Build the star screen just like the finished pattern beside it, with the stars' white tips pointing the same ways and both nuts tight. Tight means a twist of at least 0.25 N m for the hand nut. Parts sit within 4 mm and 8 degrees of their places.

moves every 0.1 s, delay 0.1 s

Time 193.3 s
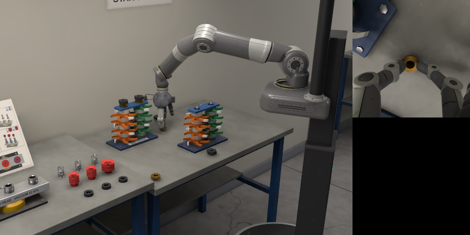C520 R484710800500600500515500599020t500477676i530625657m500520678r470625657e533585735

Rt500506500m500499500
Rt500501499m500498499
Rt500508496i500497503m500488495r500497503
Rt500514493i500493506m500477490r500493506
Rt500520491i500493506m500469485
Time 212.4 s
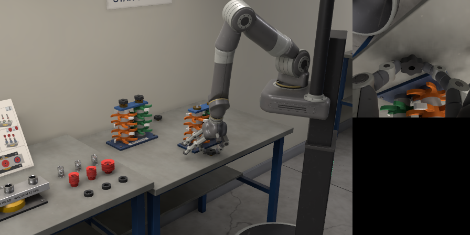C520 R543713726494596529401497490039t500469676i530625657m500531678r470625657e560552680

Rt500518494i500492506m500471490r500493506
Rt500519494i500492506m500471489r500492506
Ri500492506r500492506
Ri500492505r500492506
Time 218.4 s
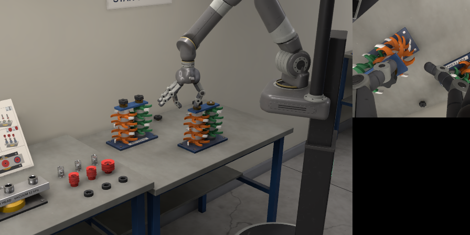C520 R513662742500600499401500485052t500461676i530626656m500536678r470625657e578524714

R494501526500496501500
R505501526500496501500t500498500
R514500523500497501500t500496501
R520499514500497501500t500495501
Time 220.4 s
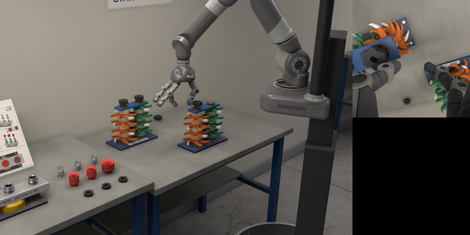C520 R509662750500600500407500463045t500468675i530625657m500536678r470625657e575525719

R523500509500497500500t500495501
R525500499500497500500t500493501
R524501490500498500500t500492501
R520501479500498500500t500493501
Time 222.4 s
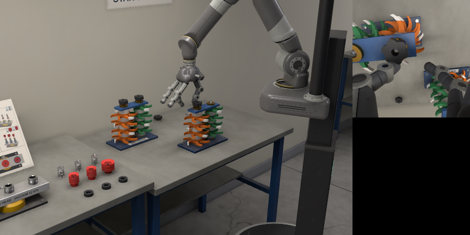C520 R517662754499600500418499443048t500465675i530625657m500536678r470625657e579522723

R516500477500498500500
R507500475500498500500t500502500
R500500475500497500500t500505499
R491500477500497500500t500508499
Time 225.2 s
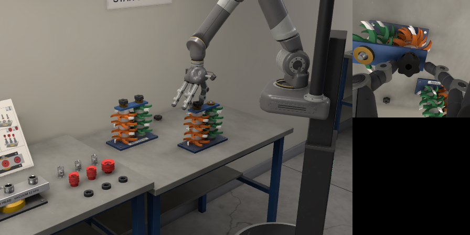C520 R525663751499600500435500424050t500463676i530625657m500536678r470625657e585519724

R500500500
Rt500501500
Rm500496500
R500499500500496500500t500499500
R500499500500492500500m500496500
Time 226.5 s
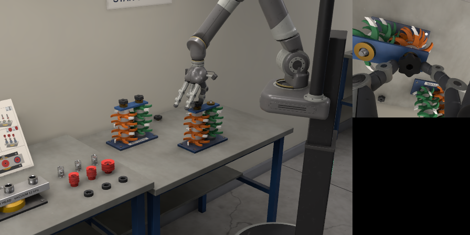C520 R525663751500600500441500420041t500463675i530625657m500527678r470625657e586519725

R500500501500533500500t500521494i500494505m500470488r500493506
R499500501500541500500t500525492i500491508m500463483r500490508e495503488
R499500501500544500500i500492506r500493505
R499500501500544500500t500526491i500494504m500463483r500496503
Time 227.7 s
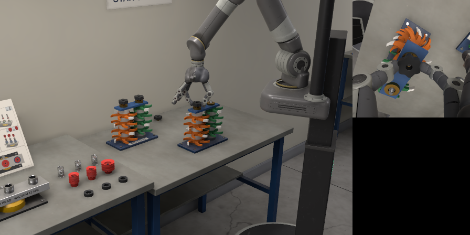C520 R526663752500600500407500536036t500466675i530601673m500525677r470603673e582521715

hold
Ri500496502
R498500499500501500500
R498500499500508500500
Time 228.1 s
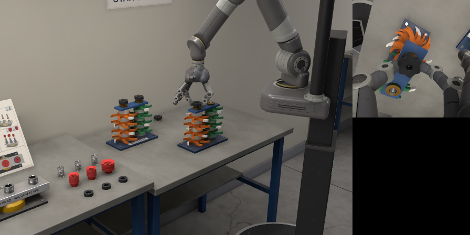C520 R526663752500600500407500537036t500466675i530596676m500525677r470602674e582521714

R498500499500517500500
R499500499500526500500
R499500499500533500500
R498500499500537500500
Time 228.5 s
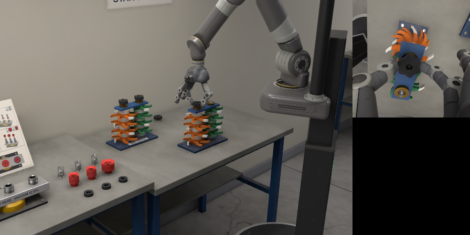C520 R526663752500600500419500559036t500466675i530595677m500525677r470602674e581522712

R498500499500536500500
R498500499500530501500
R498500499500524501500e497505488
R497500499500521500500
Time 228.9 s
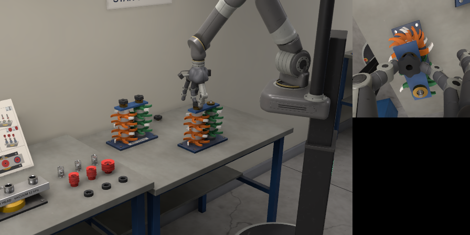C520 R526663752500600500464500593036t500466675i530595677m500525677r470602674e580524707

R497500499500519500500
R497500500500516500500
R497500500500512500500
R496500500500506501500
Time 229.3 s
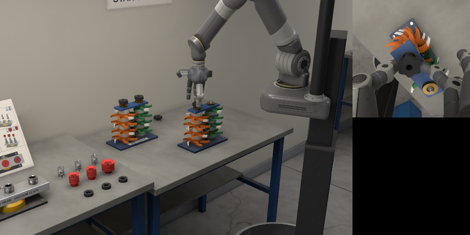C520 R527663752500600500490500600036t500466675i530595677m500525677r470602674e578526702

hold
hold
R496500500500498500500t500520494m500472489r500505497
R496500500500495500500t500507498m500490497r500502499
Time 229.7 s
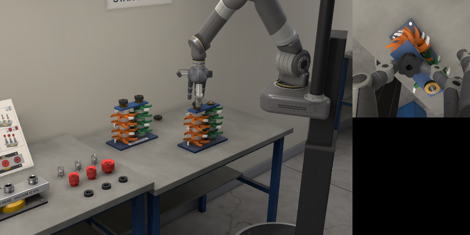C520 R527663752500600500494500600036t500466675i530595677m500525677r470602674e578526702

R496500500500487500500t500499500m500501500r500501500
R496500500500477500500t500498500m500502500r500499500
R497500500500463500500t500497500m500503500
R499500500499452500500t500496500m500504500r500498501
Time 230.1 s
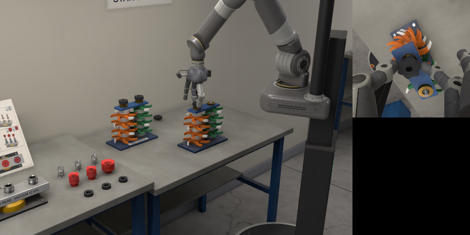C520 R525663752500600500468500595041t500464675i530595677m500528678r470601674e579525704

R500499500499448500500t500493500i500515492m500510500r500510494e507493520
R500499500500448500500t500494500i500520488m500511500r500516489
R499499499500448501500t500495500i500521487m500507500r500517488
R499499499500448500500t500500501i500516489m500502500r500513490
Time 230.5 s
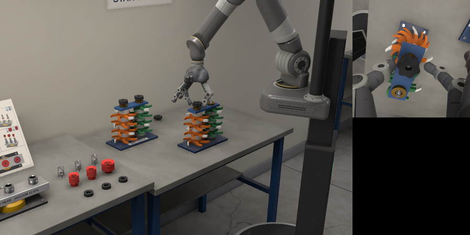C520 R525663752500600500410500544057t500457675i530609669m500537678r470611668e581522713

R501500500500448500500t500504500i500512491r500510492
R500500499500449500500i500507494
R501500499500449500500t500503500i500503497e504497511
R501499499500449500500i500503497r500502498
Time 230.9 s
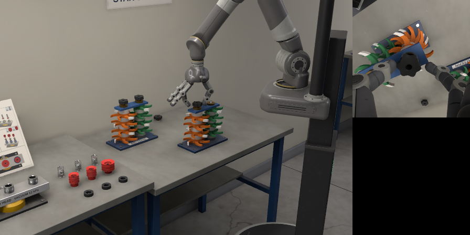C520 R525663751500600500406500467056t500459676i530622660m500538678r470623658e584520721

R501500499500449500500
R501500500500448500500
R501500500500448500500i500505496r500502498
R501499500500451500500t500504500i500503497m500496500r500502498
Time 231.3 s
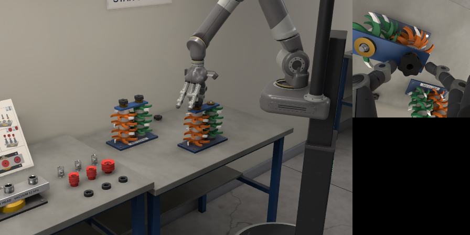C520 R526663751500600500459500409055t500460676i530622660m500538678r470622659e586519726

R501499500500459500500t500505500
R501500500500469500500m500495500
R500501500500483500500t500505500m500496500
R500501500t500505500m500496500
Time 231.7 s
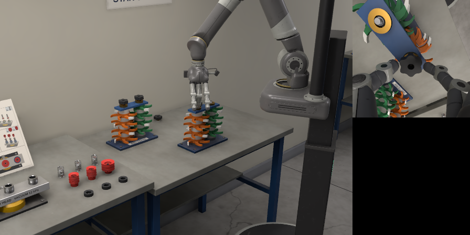C520 R526662751500600500514500401047t500464676i530624657m500534678r470622660e587518730

R500501500t500505500m500496500
Rt500505500m500496500
Rt500499500m500496500
R500500499500502500500t500504499i500499501m500494499
R500500499500512500500t500514496i500494505m500479494r500499500e498500494
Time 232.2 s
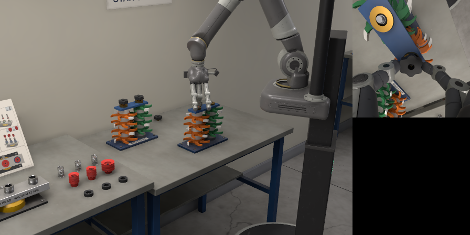C520 R526663751500600500515500401039t500468676i530625657m500530678r470622660e587519730

R500500500500524500500t500524492i500493506m500467487r500496503
R499500500500536500500t500527490i500492506m500463484r500493506
R499500500500544500500t500528490i500492506m500463484r500494505
R499500500500540500500i500492506r500495503
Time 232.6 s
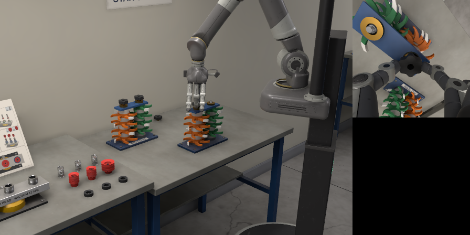C520 R526663751500600500481500402036t500468676i530618662m500527678r470615665e586519728

R499500499500532500500i500492505r500496503
R499500499500525500500i500492505r500497502
R499500499500521500500i500492505
R499500499500517500500i500492505
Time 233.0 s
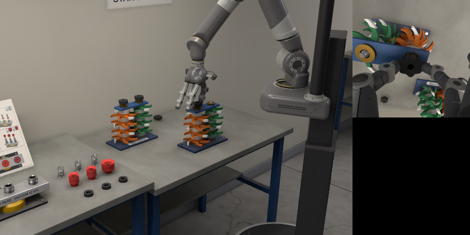C520 R526663751500600500435500424035t500469676i530608669m500527678r470608670e585519725

R499500499500512500500i500492505e499501494
R498500499500506500500i500492504r500499501
hold
hold
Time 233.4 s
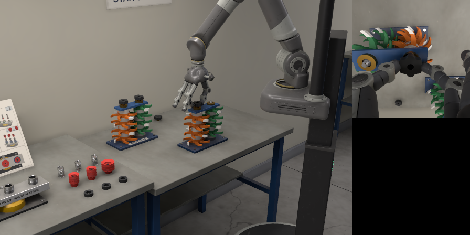C520 R526663751500600500422500438035t500468676i530600674m500527678r470608670e585520723

R498500499500512501500i500497501r500500499
R498500499500526500500
R498500499500539500500
R498500499500547500500
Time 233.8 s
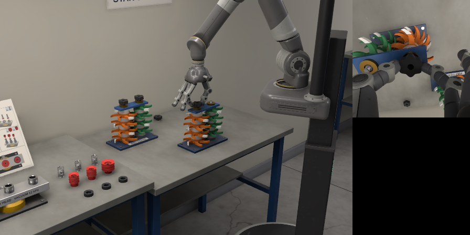C520 R526663752500600500411500454035t500468676i530595676m500527678r470604673e584520722

R498500499500542500500e495503486
R497500499500533500500
R497500499500527500500
R497500499500522501500
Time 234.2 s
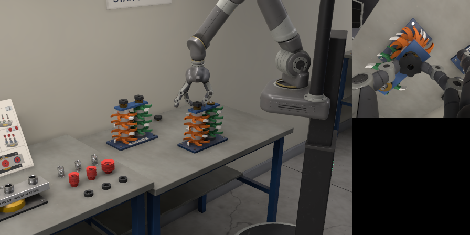C520 R526663752500600500401500513036t500468676i530595676m500527678r470602674e583521717

R496500499500517501500
R496500499500514500500
hold
hold
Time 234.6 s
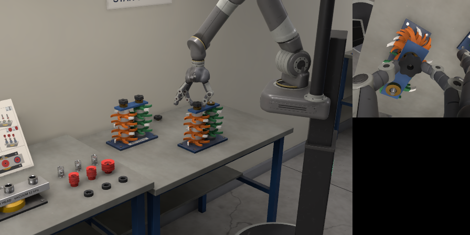C520 R526663752500600500408500538036t500468676i530595676m500527678r470602674e582521715

hold
R496500500500503501500t500515496m500481494r500503498
R496501500t500499500m500499500r500501500
R497500500t500499500m500501500
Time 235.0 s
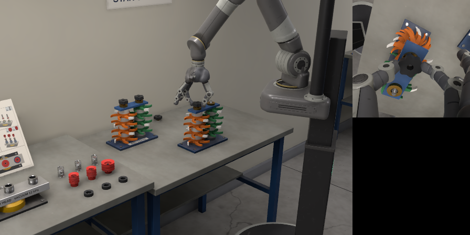C520 R526663752500600500408500540037t500467676i530595676m500527678r470601674e582521715

R497498500t500498500m500503500
R498494500t500498500m500504500
R498489501500500500500t500496499i500509496m500508500r500507496
R495483509500498500500i500519490r500513491
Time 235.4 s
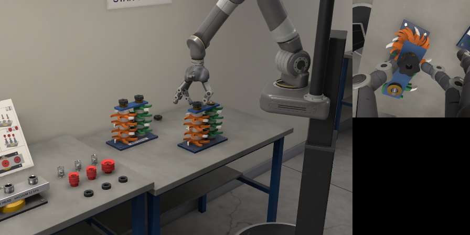C520 R525661752500600500409500541045t500462677i530595676m500530678r470603674e583521715

R491481520500496500500t500497499i500520489r500515489
R486487533500494500500t500501500i500517489r500514489
R482495542500491500500t500501500i500512490m500501500r500511491
R479502546500488499500i500509492m500501500
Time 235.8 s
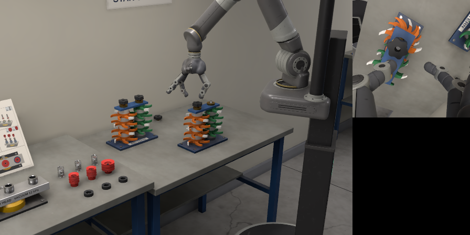C520 R521655762499600500406499535053t500460676i530616664m500536678r470618662e583520718

R479506546500487500500r500504496e470518519
R480509545500486501500i500504497r500502498
R480511543501485501500
R480514543501484501500i500501499
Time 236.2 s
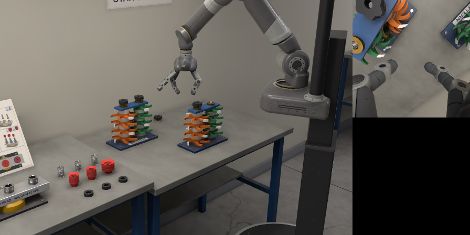C520 R511658782500600499401500514053t500461676i530625657m500537678r470624658e570528727

R479517542500484501500
R479519541500484501500
R479521540501484501500
R478524538501484501500
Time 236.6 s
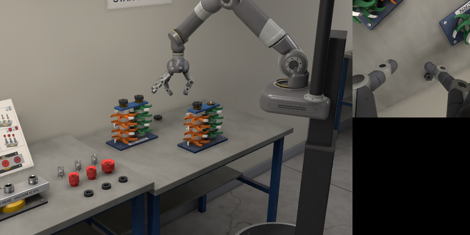C520 R502666801501600499401500489053t500461676i530624657m500537678r470624657e560539741

R478526536501484501500
R477527535500485501500
R477528534500485501500
R477530533501485502500
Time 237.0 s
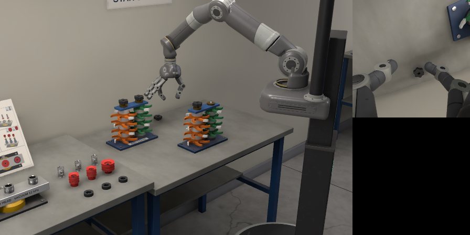C520 R492677817501600499406501466053t500461676i530625657m500537678r470624657e552554755

R477531532501485502500
R477531530501485501500
R477532529501486501500
R478530525501488501500
